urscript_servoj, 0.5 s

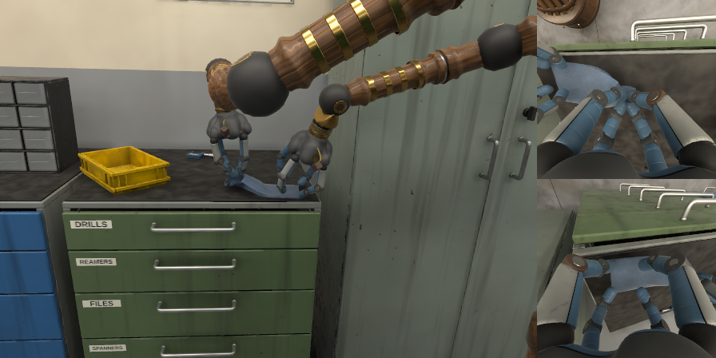R joints -32 70 -98 57 54 -57 58, 516 498 984, 30 30 -91, 65 64 42, 62, tips 0 -40 178, 42 0 179, 0 42 179, -42 0 179. L joints 87 57 -82 83 64 -94 -54, 550 669 1011, 0 -14 -99, -68 72 -10, 5, tips 0 13 180, 13 1 180, -2 -11 181, -13 -2 180. Torso joints 560. Camera -518 647 1344, 95 -7 -31, -6 -100 3
servoj([-0.5663, 1.2168, -1.7160, 1.0014, 0.9506, -0.9995, 1.0180]) # right
rq_move(174) # right
set_thumb([0.000, -0.040, 0.178]) # right
set_index([0.042, 0.000, 0.179]) # right
set_middle([0.000, 0.042, 0.179]) # right
set_ring([-0.042, 0.000, 0.179]) # right
servoj([1.5158, 0.9908, -1.4249, 1.4451, 1.1127, -1.6413, -0.9399]) # left
rq_move(248) # left
set_thumb([0.000, 0.013, 0.180]) # left
set_index([0.013, 0.001, 0.180]) # left
set_middle([-0.002, -0.011, 0.181]) # left
set_ring([-0.013, -0.002, 0.180]) # left
set_torso([0.560])

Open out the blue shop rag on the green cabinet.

servoj([-0.5663, 1.2145, -1.7184, 1.0006, 0.9449, -0.9950, 1.0221]) # right
rq_move(163) # right
set_thumb([0.000, -0.048, 0.181]) # right
set_middle([0.000, 0.042, 0.178]) # right
servoj([1.5223, 0.9988, -1.4137, 1.3879, 1.1151, -1.6279, -1.0016]) # left
rq_move(255) # left
set_thumb([0.000, 0.008, 0.177]) # left
set_index([0.006, 0.000, 0.176]) # left
set_middle([0.000, -0.003, 0.176]) # left
set_ring([-0.006, 0.000, 0.176]) # left
